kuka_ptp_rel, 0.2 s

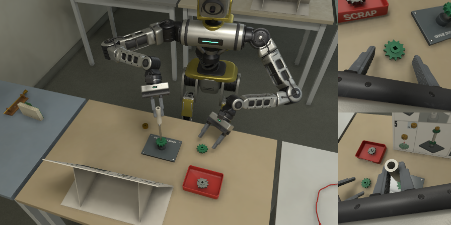R joints 86 53 -76 116 -121 63 45, 535 -141 234, 70 30 -65, 39 -92 0, 18. L joints 37 39 -58 117 -152 57 32, 480 59 43, 62 -45 -64, -58 -81 0, 75. Torso joints 418. Base. Camera 1282 129 1070, -66 -20 -72, -24 97 -5

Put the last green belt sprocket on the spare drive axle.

R: PTP_REL {A1 -0.94, A2 0.34, A3 -0.29, A4 0.30, A5 -1.00, A6 -0.71, A7 0.27}
R: GRIP(12.8)
